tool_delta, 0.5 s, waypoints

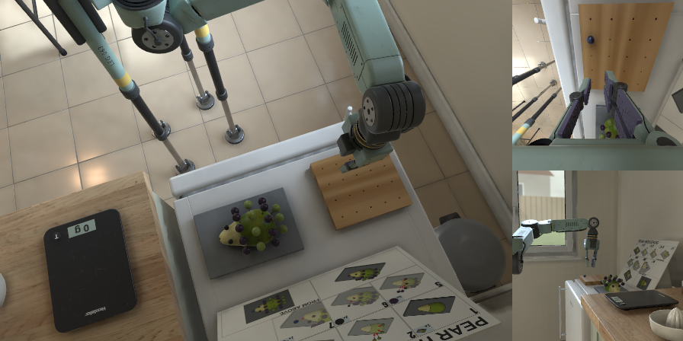R 148 731 275, -7 100 6, 31 8 -95, 22. Base. Camera 1699, -6 94 32, 100 6 0

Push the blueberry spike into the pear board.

R565484538490487483500 B500500500
